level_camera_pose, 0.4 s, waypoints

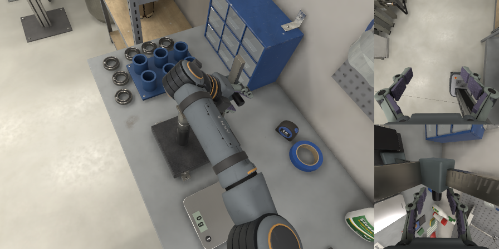R 174 552 364, 68 68 27, 61 -73 30, 50. L -742 371 -84, -31 90 30, 85 13 51, 106. Camera 839, 6 88 46, 100 -6 0
R544638341568568527561427530050 L314593229469590530585513551106

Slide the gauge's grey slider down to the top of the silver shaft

R535631338568568526562427529070
